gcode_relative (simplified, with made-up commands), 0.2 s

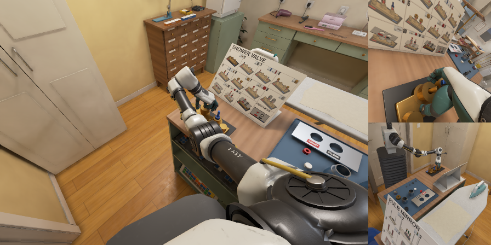R 539 -383 67, 0 0 -100, -49 -87 0, 63, tips 14 8 124, 24 86 126, 6 86 126, -10 40 60, -22 40 54. Base. Head -25 50. Camera 68 -36 642, 57 -27 -77, -42 -91 0

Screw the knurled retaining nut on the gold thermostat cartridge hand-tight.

G91 G1 X-0.3 Y-0.4 Z0.2 A0.2 B0.0 C19.9 S61.1
M100 (middle) 0.4 -1.9 0.0
M100 (little) 0.2 -1.0 2.1
